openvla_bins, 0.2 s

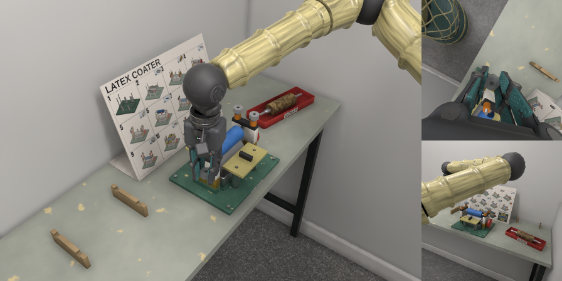R -11 70 883, 0 77 64, -93 -23 28, 24. Base. Camera 792, 0 -77 -63

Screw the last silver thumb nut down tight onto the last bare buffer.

131 106 127 127 73 83 0 128 128 128
